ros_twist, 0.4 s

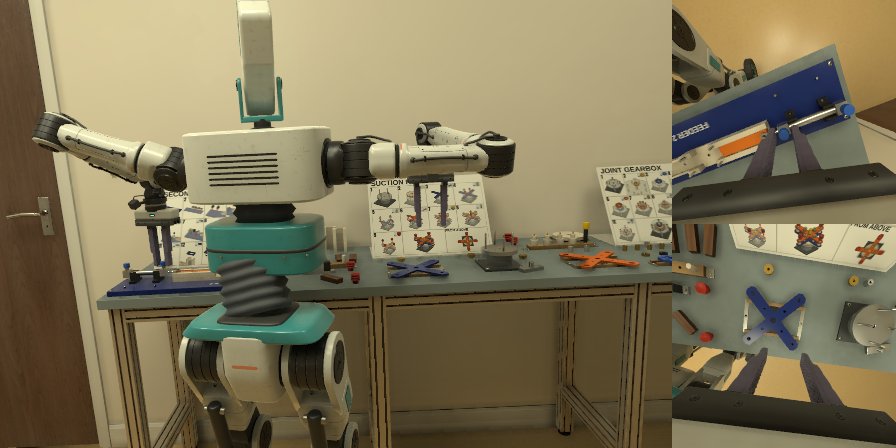R 369 -384 168, 0 0 -100, 23 -97 0, 60. L 230 433 76, 0 -1 -100, 1 100 -1, 29. Base. Camera -1052 -458 434, 95 24 -18, 24 -97 -5

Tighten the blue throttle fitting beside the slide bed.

right_twist: {linear: {x: 0.000, y: 0.000, z: 0.000}, angular: {x: 0.00, y: 0.00, z: 0.00}}
right_gripper: {position: 0.060}
left_twist: {linear: {x: 0.000, y: 0.000, z: 0.000}, angular: {x: 0.00, y: 0.00, z: 0.46}}
left_gripper: {position: 0.029}
cmd_vel: {linear: {x: 0.000, y: 0.000}, angular: {z: 0.000}}
